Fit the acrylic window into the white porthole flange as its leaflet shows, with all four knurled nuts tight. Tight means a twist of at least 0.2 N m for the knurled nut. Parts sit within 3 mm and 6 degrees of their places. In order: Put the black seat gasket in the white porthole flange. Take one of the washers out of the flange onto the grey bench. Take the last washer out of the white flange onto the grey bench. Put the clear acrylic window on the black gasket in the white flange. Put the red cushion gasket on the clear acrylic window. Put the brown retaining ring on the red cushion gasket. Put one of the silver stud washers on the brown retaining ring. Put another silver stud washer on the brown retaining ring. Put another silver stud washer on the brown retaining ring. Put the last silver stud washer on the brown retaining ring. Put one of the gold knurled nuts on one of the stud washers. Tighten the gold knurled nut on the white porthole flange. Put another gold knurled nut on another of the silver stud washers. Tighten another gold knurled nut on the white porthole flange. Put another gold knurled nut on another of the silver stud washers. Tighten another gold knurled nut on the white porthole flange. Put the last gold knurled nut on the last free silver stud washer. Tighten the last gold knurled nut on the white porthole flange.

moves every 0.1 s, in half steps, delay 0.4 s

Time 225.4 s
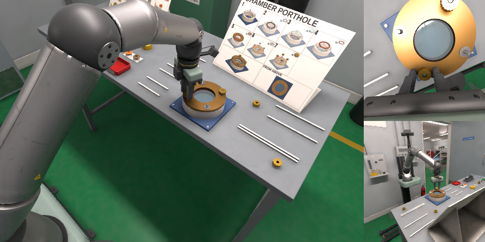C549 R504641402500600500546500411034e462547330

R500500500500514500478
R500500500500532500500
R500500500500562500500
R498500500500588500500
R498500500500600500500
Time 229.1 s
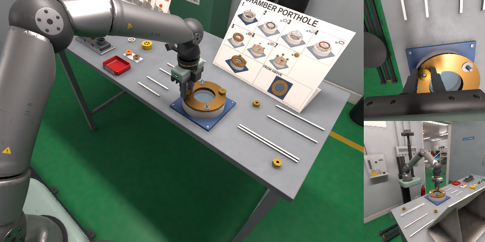C549 R504641401500600500572500569025e436552351

R500502500500532500500
R500502500500518500500
hold
hold
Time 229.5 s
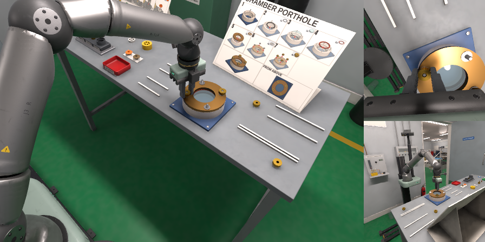C549 R504641402500600500588500548025e434553352

R500500500500512500500
R500500500500524500500
R500500500500528500500
R500500500500528500500e489510510
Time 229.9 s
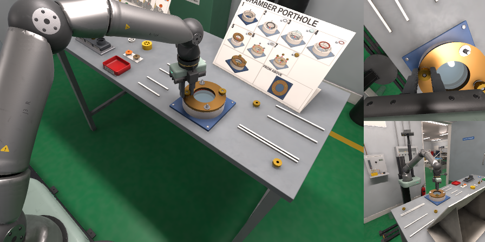C549 R504641402500600500591500541024e434554352

R500500500500528500500
R500502500500526498500
R500502498500518500500
hold
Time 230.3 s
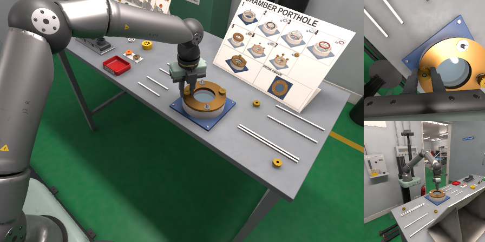C549 R504641401500600500597500524025e433555354

hold
R500502500498500500514
R500502500498500500509
hold
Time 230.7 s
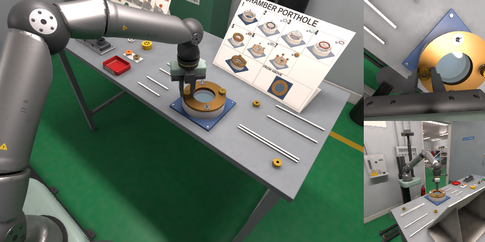C549 R504641401500600500599500512025e432556354

hold
R500494500
R500474500
R506456501502502498503
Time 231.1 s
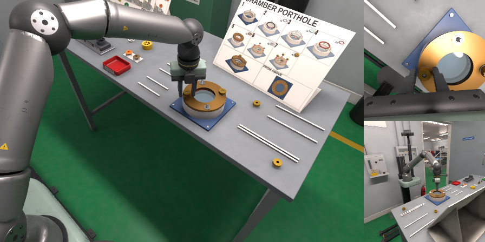C549 R504641401500600499599500512034e432556355

R537460502507512495500
R568476505511522494500
R586490504513528494500
R590498505515530491500
R590500505517530493500
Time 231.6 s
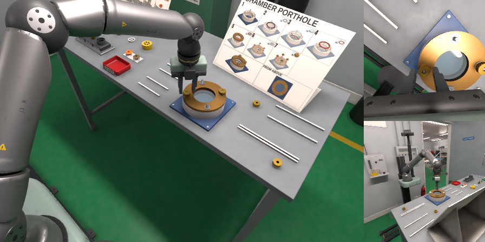C549 R506635402501600501599499510037e433554353

R590500505517530493500
R590498505517530493500
R588500505519528495500
R590500505519528495500
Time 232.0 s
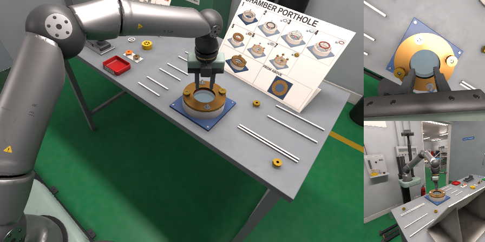C549 R527633402508599511599493485037e444559353

R590498505520528497500
R590498505520528497500
R588502505520526497500
R576514505518522497500
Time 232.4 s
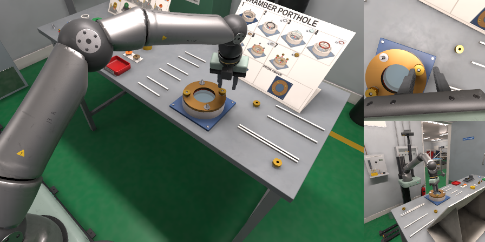C549 R544633403515597521594493466037e456566351

R563530503516518499500
R539538504510510498500
R518538501504504499500
R502524502
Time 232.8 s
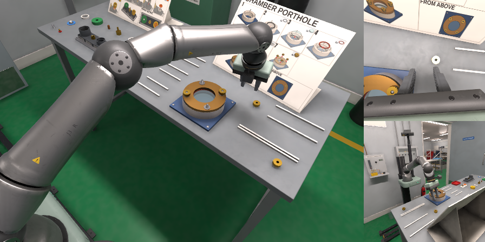C549 R563633404522593530584497447037e470576346

hold
hold
hold
R502520500
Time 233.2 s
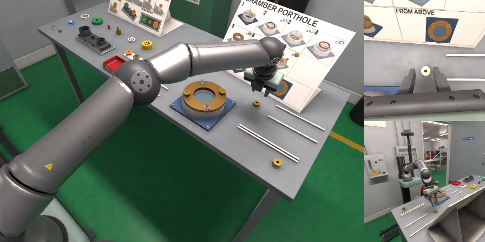C549 R571641404525591534581500441037e475582345

R502540502
R502544502
R500534500
R500526500
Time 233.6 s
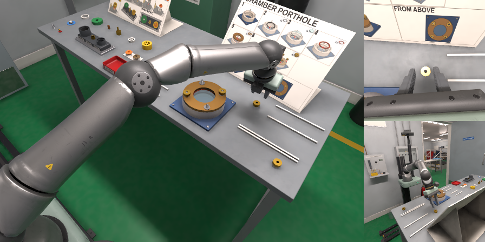C549 R571641404525591534581500441037e475582345

R500522500
R500516500
R500512500e495508505
R500508500
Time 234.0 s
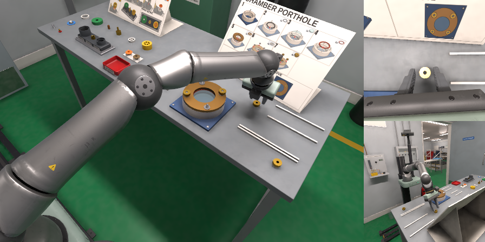C549 R571650404525591534581500441037e476585346

R500506500
hold
hold
R500500500500500500475
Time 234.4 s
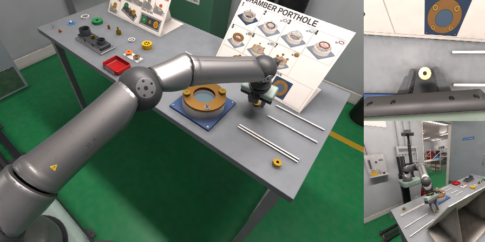C549 R571653404525591534581500441037e475587347

hold
hold
hold
hold
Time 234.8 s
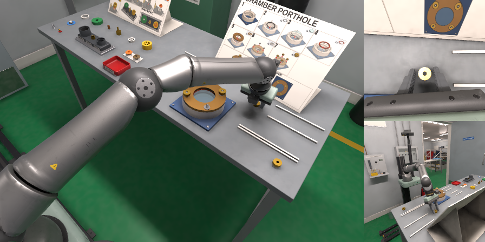C549 R571654404525591534581500441037e475587347

hold
R500476500
R500448500
R495422497
R487412494
R465418486500498500500
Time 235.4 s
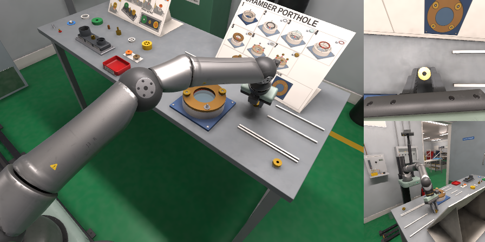C549 R571654404525591534581500441025e475586347

R441436475500496500500
R422460469500496500500e414408508
R413484464500496500500e409416503
R408498461498494500500
